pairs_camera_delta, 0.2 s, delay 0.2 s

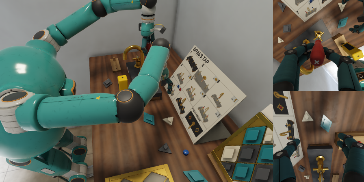R 97 11 815, 2 76 65, -97 16 -16, 104, tips 0 -61 146, 12 60 147, -12 60 147. L 53 -195 854, 2 76 65, -41 60 -68, 17, tips 0 17 145, 12 -18 146, -12 -15 145. Base. Camera 692, -2 -76 -65

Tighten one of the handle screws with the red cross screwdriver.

R: position x=+0 y=+0 z=+0 thumb thumb_x=+0 thumb_y=+0 thumb_z=+0 index index_x=+0 index_y=+0 index_z=+0 middle middle_x=+0 middle_y=+0 middle_z=-1 | L: position x=-1 y=+0 z=+0 rotation rx=-1.3 ry=-36.5 rz=-31.7 grip=-15 thumb thumb_x=+0 thumb_y=-25 thumb_z=-12 index index_x=+0 index_y=+25 index_z=-11 middle middle_x=+0 middle_y=+16 middle_z=-6 | base forward=+0 left=+0 turn_left=+0.0
